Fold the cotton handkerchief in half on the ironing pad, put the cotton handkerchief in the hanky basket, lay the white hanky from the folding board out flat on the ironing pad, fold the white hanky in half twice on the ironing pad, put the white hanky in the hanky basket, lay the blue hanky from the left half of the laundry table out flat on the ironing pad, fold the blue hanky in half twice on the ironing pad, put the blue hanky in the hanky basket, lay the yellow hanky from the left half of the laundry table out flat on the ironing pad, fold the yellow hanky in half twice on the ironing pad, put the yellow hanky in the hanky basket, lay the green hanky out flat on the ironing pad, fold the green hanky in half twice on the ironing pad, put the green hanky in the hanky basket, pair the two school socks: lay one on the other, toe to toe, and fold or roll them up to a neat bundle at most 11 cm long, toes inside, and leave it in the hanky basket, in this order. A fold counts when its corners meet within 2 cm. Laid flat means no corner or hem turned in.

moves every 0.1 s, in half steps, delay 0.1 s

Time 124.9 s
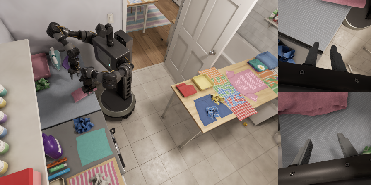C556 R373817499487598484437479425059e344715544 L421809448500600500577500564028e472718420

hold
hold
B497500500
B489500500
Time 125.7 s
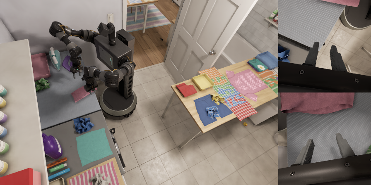C556 R381817507487598484437480425052e355715555 L429810456500600500577500564028e482718430

R504498502499500502495 B440500501
B437500500
B436500500
R501498503500500500506 B439500500
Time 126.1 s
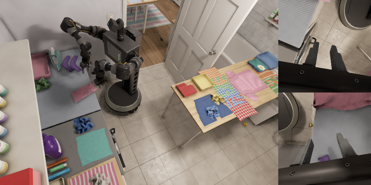C556 R398817523487598484437479425054e370715568 L446809472500600500577500564028e497718444

B442500501
B450500501
B459500500
B471500500
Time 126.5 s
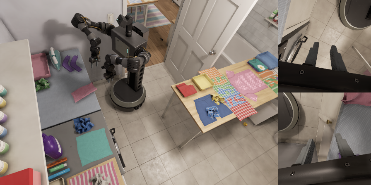C556 R416817541487598484437479425050e387715585 L464809490500600499577501564028e515718462

R495504496 B483500500
hold
hold
hold
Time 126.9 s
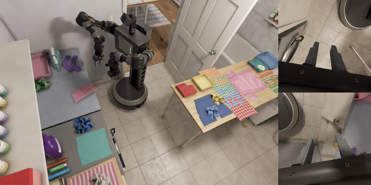C556 R423817546486598484437479425050e393715591 L470809496500600499577501564028e521718468

hold
hold
hold
hold
